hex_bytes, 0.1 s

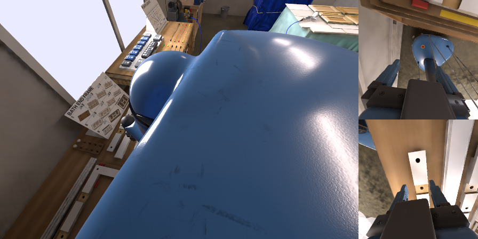R -276 804 376, 0 100 0, -99 0 13, 57. L -180 757 -262, 0 100 0, 17 0 98, 94. Base. Head -80 56. Camera 1682, 0 83 56, 100 0 0

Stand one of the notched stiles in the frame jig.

80080080080080080064180080080080080080000082681C7D0800800
